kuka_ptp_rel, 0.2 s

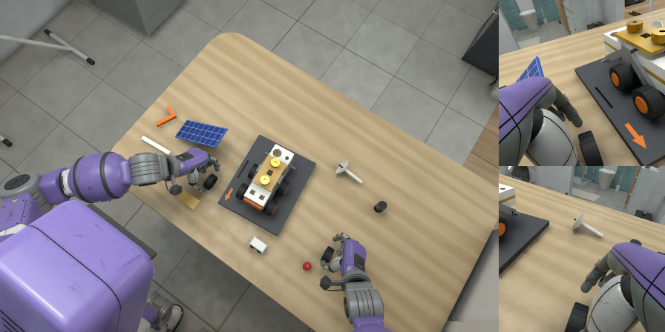R joints 92 72 -91 106 69 -27 44, 506 -248 38, -3 38 -92, 100 9 0, 37, tips 15 11 124, 15 83 125, 6 43 74, -10 40 66. L joints 48 49 -39 120 35 -62 58, 483 133 38, 0 -37 -93, -100 -1 0, 38, tips 15 -10 125, 15 -83 126, 6 -44 72, -10 -40 64. Torso joints 430. Base. Camera 271 -150 1058, 28 19 -94, 58 -82 0

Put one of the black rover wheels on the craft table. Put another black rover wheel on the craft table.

R: PTP_REL {A1 1.57, A2 -3.13, A3 2.18, A4 0.92, A5 -2.70, A6 -4.69, A7 4.89}
R: GRIP(30.1)
R: SET_thumb({thumb_x 0.0, thumb_y 2.8, thumb_z 0.0})
R: SET_index({index_x 0.0, index_y -3.1, index_z 0.0})
L: PTP_REL {A1 3.23, A2 0.54, A3 1.68, A4 2.56, A5 2.95, A6 -4.95, A7 1.11}
L: GRIP(29.0)
L: SET_thumb({thumb_x 0.0, thumb_y -8.2, thumb_z -0.5})
L: SET_index({index_x 1.0, index_y 6.7, index_z -0.5})
